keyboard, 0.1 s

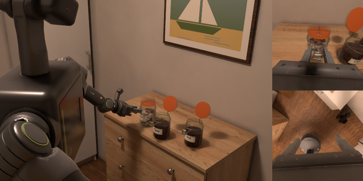R 310 668 470, 0 100 0, -6 0 -100, 110. L 6 723 1471, 76 37 53, 57 0 -82, 34. Camera 836, 0 38 92, 100 0 0

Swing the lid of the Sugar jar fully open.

L> d5 r2 w3 k1 j2
